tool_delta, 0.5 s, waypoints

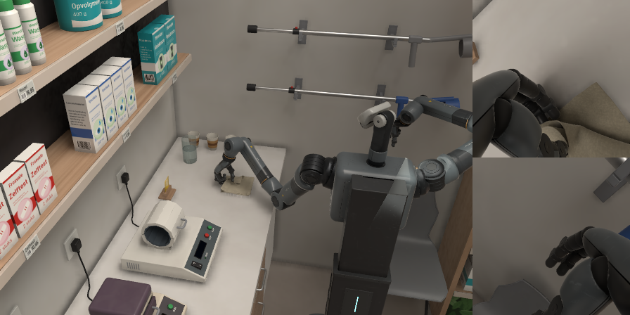R 730 1055 1827, 0 100 0, -6 0 100, 60, tips 17 8 124, 27 85 124, 6 85 125, -13 40 67. L -39 1298 1834, 34 94 -7, 92 -35 -17, 28, tips 17 -24 123, 26 -69 125, 6 -69 125, -13 -40 66. Camera 2238, 0 54 84, 100 0 0

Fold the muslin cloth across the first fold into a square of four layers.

R500500500500500500501t500500500i500500500m500499500r500500500 L505513462511500501501t500499500i500499500m500500500r500500500
